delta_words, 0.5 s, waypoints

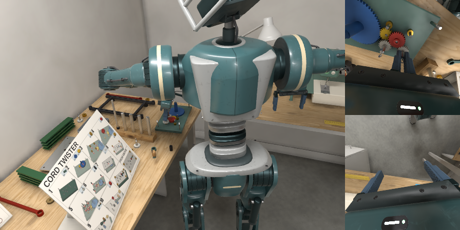R 475 719 1102, 0 100 0, -100 0 -2, 110. L -95 812 1215, -17 98 2, -16 -1 -99, 9. Base. Camera 869, -4 55 83, 100 7 0

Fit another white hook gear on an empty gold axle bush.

R away 1 tipaway 0 L right 2 down 2 away 1 cw 1 close 2 B500500500
